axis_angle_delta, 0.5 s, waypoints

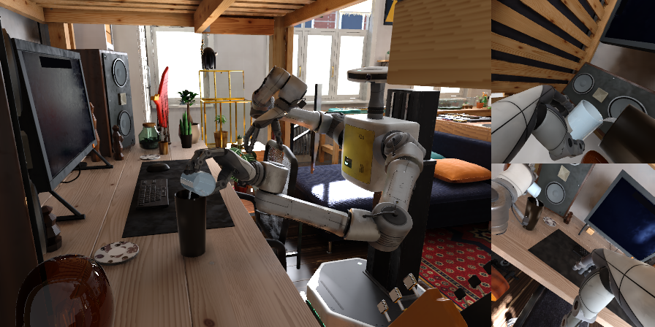R 553 99 195, 0 0 -100, 100 0 0, 104, tips 9 -10 133, 25 112 135, 7 113 135, -11 113 131. L 833 459 212, 80 52 -30, -40 8 -91, 43, tips 13 -20 134, 25 -78 135, 6 -79 135, -11 -79 131. Camera 901 1210 456, -23 -94 -26, -97 24 0

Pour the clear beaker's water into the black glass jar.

right position: 0.0 0.0 0.0; rotation: 0.66 -0.74 0.15 0.1
left position: 0.2 -0.7 0.7; rotation: 0.98 0.19 0.02 9.7; gripper: 2.8; thumb: 0.2 -2.5 -0.5; index: -0.1 1.4 -0.3; middle: 0.0 0.8 -0.2; ring: 0.0 0.3 -0.1
